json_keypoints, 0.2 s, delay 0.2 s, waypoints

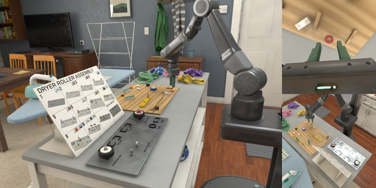R 505 -275 59, 0 0 -100, 49 -87 0, 41. Base. Camera 181 1100 484, 36 -88 -33, -93 -36 -4
{"arm": {"points": [504.6, -275.2, 179.1, 489.7, -248.7, 59.1, 519.7, -301.5, 59.1]}, "base": [0.0, 0.0, 0.000]}

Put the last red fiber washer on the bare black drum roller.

{"arm": {"points": [504.3, -276.2, 142.5, 489.4, -249.5, 22.5, 519.5, -302.4, 22.4]}, "base": [0.0, 0.8, 0.000]}
